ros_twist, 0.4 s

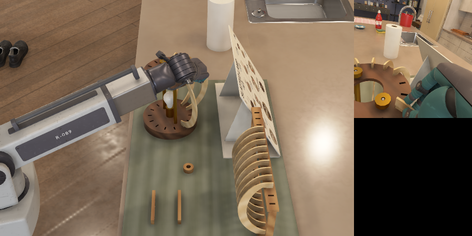R 662 236 1174, -15 42 -89, 84 53 11, 0, tips 15 40 122, 23 56 122, 5 53 123, -8 29 64, -17 31 56. Base. Camera 277 -1150 2233, 19 74 -65, 97 -26 -1

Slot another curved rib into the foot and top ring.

twist: {linear: {x: 0.002, y: 0.000, z: -0.010}, angular: {x: 0.00, y: 0.00, z: 0.00}}
gripper: {position: 0.000}
thumb: {thumb_x: 0.000, thumb_y: 0.000, thumb_z: 0.000}
index: {index_x: 0.000, index_y: 0.000, index_z: 0.000}
middle: {middle_x: 0.000, middle_y: 0.000, middle_z: 0.000}
ring: {ring_x: 0.000, ring_y: 0.000, ring_z: 0.000}
little: {little_x: 0.000, little_y: 0.000, little_z: 0.000}
cmd_vel: {linear: {x: 0.000, y: 0.000}, angular: {z: 0.000}}
